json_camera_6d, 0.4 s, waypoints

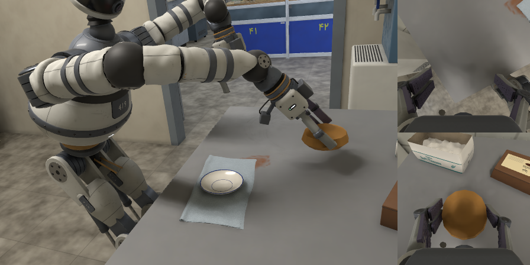R 293 0 793, 75 62 25, -11 49 -86, 87. L 137 -149 1055, 38 88 27, -78 47 -41, 120. Camera 446, -12 -90 -42
{"right": {"position": [0.293, 0.000, 0.793], "rotation": [0.656, -0.616, -0.436, -0.113, 0.491, -0.864], "gripper": 0.087}, "left": {"position": [0.137, -0.149, 1.055], "rotation": [0.492, 0.056, -0.869, -0.782, 0.468, -0.413], "gripper": 0.120}}

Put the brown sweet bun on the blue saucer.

{"right": {"position": [0.192, 0.014, 0.773], "rotation": [0.652, -0.581, -0.488, -0.189, 0.498, -0.846], "gripper": 0.086}, "left": {"position": [0.137, -0.149, 1.055], "rotation": [0.492, 0.056, -0.869, -0.781, 0.469, -0.412], "gripper": 0.120}}
